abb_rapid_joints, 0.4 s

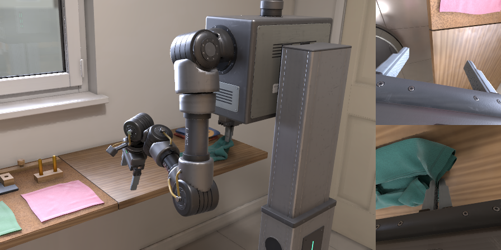R joints 78 40 -117 82 -52 -3 135, 522 -352 63, 1 5 -100, -5 -100 -5, 5. L joints -13 5 -6 132 28 -97 56, 375 280 111, 37 -4 -93, 89 -25 37, 107. Torso joints 857. Base. Camera -706 937 697, 73 -61 -31, -64 -77 3
T_ROB_R: MoveAbsJ [78.2,40.2,-117.0,82.0,-52.0,-2.7,135.5], vmax, fine, tool0;
T_ROB_R: g_MoveTo 4.8;
T_ROB_L: MoveAbsJ [-12.9,5.4,-5.8,131.6,27.8,-96.9,55.6], vmax, fine, tool0;
T_ROB_L: g_MoveTo 107.4;
Set_torso [856.6];
Set_base [0.0,0.0,0.0];

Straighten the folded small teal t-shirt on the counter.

T_ROB_R: MoveAbsJ [77.5,40.5,-116.9,81.1,-51.3,-2.2,134.4], vmax, fine, tool0;
T_ROB_R: g_MoveTo 5.2;
Set_base [-0.2,0.0,0.0];
